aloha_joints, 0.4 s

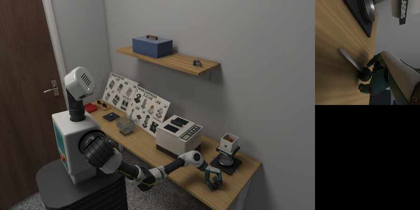R joints 34 2 60 -40 -62 12, 604 -364 786, -13 -55 -83, 97 -24 1, 36, tips 15 11 124, 15 82 126, 7 43 73, -10 41 64, -21 39 57. Torso joints 318. Base. Camera -196 -887 1804, 52 71 -48, 80 -59 0
[0.599, 0.028, 1.048, -0.691, -1.076, 0.207, 0.38, 0.015, 0.011, 0.124, 0.015, 0.082, 0.126, 0.007, 0.043, 0.073, -0.010, 0.041, 0.064, -0.021, 0.039, 0.057, 0.318, 0.000, 0.000, 0.000]

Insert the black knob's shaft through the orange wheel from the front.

[0.576, 0.102, 1.188, -0.367, -1.131, 0.137, 0.42, 0.015, 0.009, 0.124, 0.015, 0.084, 0.125, 0.007, 0.043, 0.074, -0.010, 0.041, 0.066, -0.021, 0.039, 0.059, 0.318, 0.000, 0.000, 0.000]
